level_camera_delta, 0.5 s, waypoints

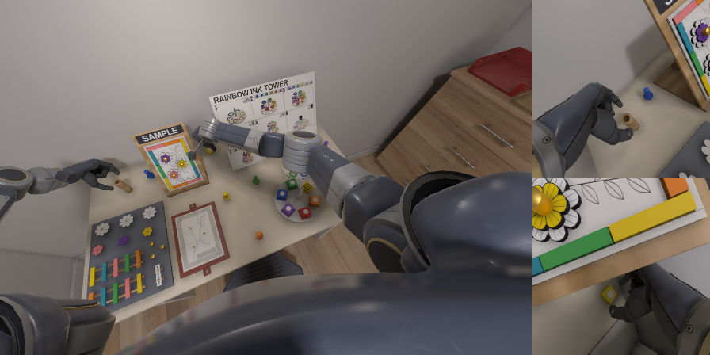R -257 617 517, 10 96 25, -84 -6 54, 31, tips 16 15 124, 15 78 125, 7 44 74, -10 40 66, -21 39 59. L -562 571 318, 21 98 4, 4 4 -100, 30, tips 15 -15 124, 15 -78 126, 6 -43 74, -10 -40 66, -21 -39 60. Base. Head -15 60. Camera 661, 0 87 50, 100 0 0

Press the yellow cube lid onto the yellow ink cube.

R500507503502502500500t500500500m500500500r500500500l500500500 L500500500500500500499t500501500i500501500m500500499r500500499l500500500 B500500500 E500500
